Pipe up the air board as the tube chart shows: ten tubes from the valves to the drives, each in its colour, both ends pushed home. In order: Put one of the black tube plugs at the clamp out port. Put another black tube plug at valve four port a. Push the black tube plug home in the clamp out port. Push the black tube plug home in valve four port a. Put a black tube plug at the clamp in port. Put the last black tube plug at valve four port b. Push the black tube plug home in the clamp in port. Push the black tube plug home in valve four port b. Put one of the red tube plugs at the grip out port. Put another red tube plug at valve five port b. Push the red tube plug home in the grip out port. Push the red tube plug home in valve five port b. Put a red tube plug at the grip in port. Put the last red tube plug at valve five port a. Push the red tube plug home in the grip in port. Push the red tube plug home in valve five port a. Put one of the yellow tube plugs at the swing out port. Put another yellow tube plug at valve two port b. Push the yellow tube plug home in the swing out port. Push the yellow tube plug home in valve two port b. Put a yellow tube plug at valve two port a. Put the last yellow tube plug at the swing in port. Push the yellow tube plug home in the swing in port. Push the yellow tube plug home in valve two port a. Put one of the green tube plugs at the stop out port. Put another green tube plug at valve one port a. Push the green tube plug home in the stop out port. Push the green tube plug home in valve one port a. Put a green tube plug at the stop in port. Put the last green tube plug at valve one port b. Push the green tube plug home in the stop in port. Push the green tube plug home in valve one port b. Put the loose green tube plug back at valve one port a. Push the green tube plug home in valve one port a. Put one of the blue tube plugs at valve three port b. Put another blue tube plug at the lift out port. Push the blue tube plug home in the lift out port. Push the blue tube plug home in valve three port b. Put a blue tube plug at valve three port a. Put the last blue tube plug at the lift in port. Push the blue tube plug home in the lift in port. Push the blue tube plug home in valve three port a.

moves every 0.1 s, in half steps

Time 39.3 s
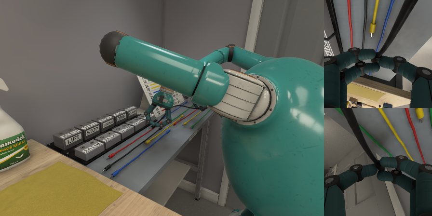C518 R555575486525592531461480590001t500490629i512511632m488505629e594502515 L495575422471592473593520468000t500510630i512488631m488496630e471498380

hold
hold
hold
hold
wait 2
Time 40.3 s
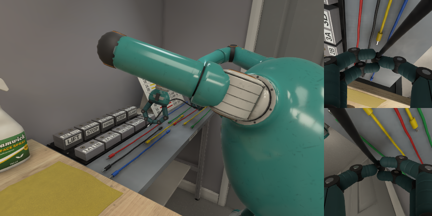C518 R549574486514596524466482592001t500490629i512511632m488505630e597502516 L491574429477595482595518473000t500510630i512488631m488496630e470499378

R444488490474510540500 L452482579534490483500
R435488488472510546500 L445482591541488480500
R430486488471510548500i500481484 L442482596544486479500t500486487i500521484e492514480
R432488486469510547500 L441484598544486479500t500484486i500522482m500498503
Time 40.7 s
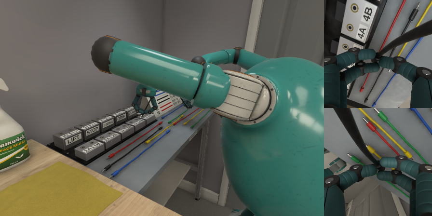C518 R534571483482598503478493597001t500490629i512511632m488505630e606505520 L479570449491599509599510487000t500509629i512488631m488496630e468501372

R432488486470510550500t500514489i500479483m500503503 L441486601544486479500t500483484i500523481m500499502
R432490486470512550500t500515488i500478482m500502502e538528512 L441492601544486479500
R432488486470512550500t500516487m500501502 L441494601547486479500i500522482
R430488485468510549500 L443496599547486479500
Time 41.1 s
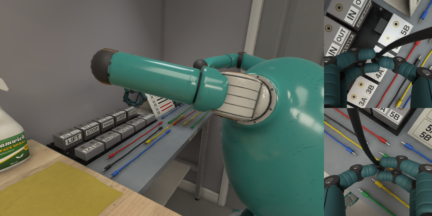C518 R519568479448584486487508599001t500490629i512511632m488505630e613512522 L466568471504592540600497498000t500509629i512488631m488496630e466509373

R431490483468510549500i500478481 L440496599544486479500
R431490483470510550500 L441498601544486479500
R440492485473510545500 L446502597544486479500
R449494486476508537500 L452506589540488482500
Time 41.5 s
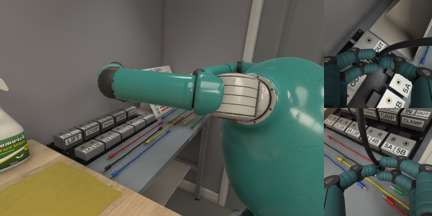C518 R504566476422559477489524596000t500490629i512511631m488505629e615524523 L454567493511574567598481505000t500509629i512488631m488496630e467521380

R464496489483506527500 L462510571532490486500
R476498493490504518500 L473516552524492490500
R488498496496502509500t500515489i500479482m500504504e497516498 L484516530515494493500
Rt500511491i500481484m500506504 L492514514507496497500t500485486i500521483m500497503
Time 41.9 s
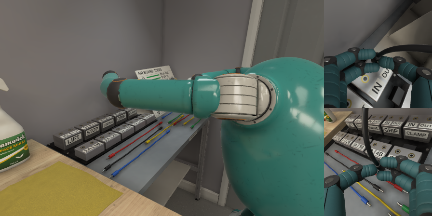C518 R499565475416548475489529595000t500490629i512511632m488505629e614533523 L448570502512562577596474507000t500509629i512488631m488496630e471531388

L498508506503498500500t500488489i500518486m500496503
hold
Li500520485
hold
hold
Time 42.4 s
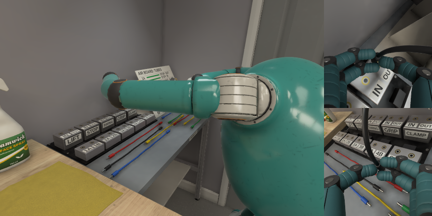C518 R499565475416548475489529595001t500490629i512511631m488505629e614532523 L448571503511562578596474507000t500509629i512488631m488495630e471532389

L504502501497500500500
L508504503496500499500
L515508506493500500500
L518512505489500502500
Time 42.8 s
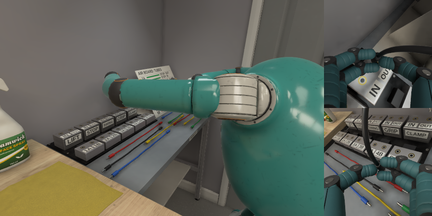C518 R499565475416548475489529595001t500490629i512511631m488505629e614532523 L451572504511565575596474508000t500509629i512488631m488495630e471531390

L515510503489500502500
L512506501492500501500
L504502501496500499500
L502500501
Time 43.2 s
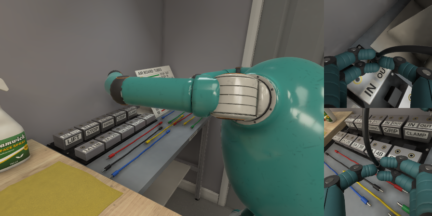C518 R499565475416548475489529595001t500490629i512511631m488505629e614532523 L452573504511569572596475509000t500509629i512488631m488495630e472530392

hold
hold
L500504500502500494500
L502510501504500488500
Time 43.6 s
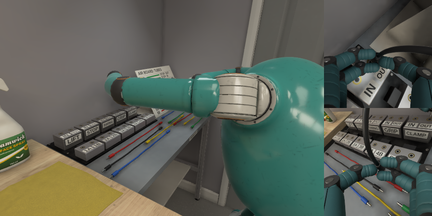C518 R499565475416548475489529595001t500490629i512511631m488505629e614532523 L453574504513568572596472509000t500509629i512488631m488495630e472530392

L502514501502500487500
L502514501501500491500
L500512500
L500512500
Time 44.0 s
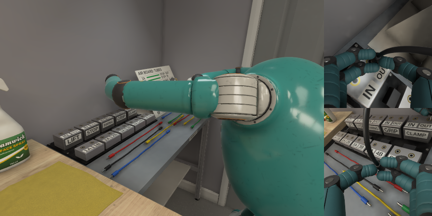C518 R499565475416548475489529595001t500490629i512511631m488505629e614532523 L453576504517566573594467508000t500509629i512488631m488495630e473533393

L500512500
L500516500498500499500t500486488i500521484
L500520500t500484487i500522483m500498503
L500520500t500483486i500522482m500499503
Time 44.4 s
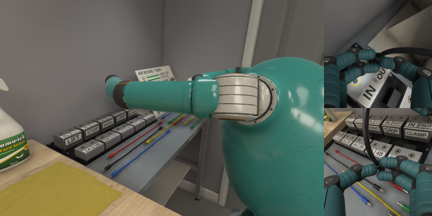C518 R499565475416548475489529595001t500490629i512511631m488505629e614532523 L453577504517566574594466508000t500510629i512489630m488496629e473534393

L500520500
Li500521484
Lm500498504
hold
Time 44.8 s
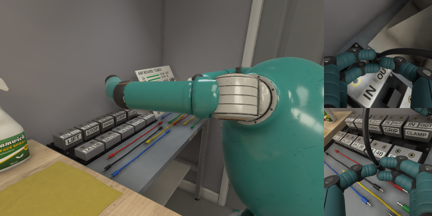C518 R500565475416548475489529595001t500490629i512511631m488505629e614533523 L453577504517566574594466508000t500510629i512489630m488497629e474534394

hold
hold
hold
L500514500i500522483m500497504
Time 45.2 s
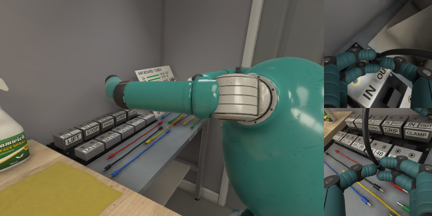C518 R500565475416548475489529595001t500490629i512511631m488505629e614533523 L453577504517566573594466508000t500510629i512489629m488497629e474534394

L500508500
L500500500
L497490500i500520485
L496480499
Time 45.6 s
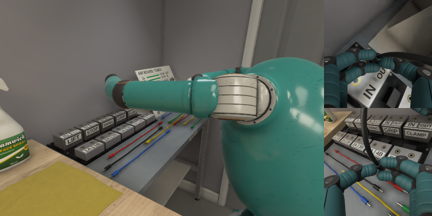C518 R499565475416548475489529595001t500490629i512511631m488505629e614533523 L453576504517566573594466509000t500509629i512489630m488496630e473533393

L493476500t500486488i500519486m500495504
L488480496t500488489i500517488
L481484496
L481488496
